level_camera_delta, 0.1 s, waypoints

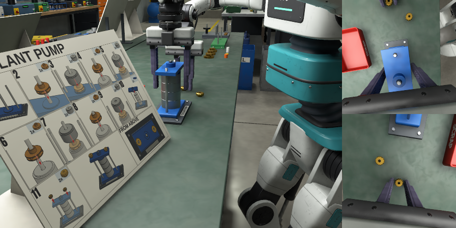R 47 348 1201, 0 100 0, -98 0 22, 36. L -2 275 971, 1 100 0, 98 0 -21, 80. Base. Camera 363, 0 36 93, 100 0 0

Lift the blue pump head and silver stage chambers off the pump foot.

R500500499500499500500 L500542500500500501500 B500500500
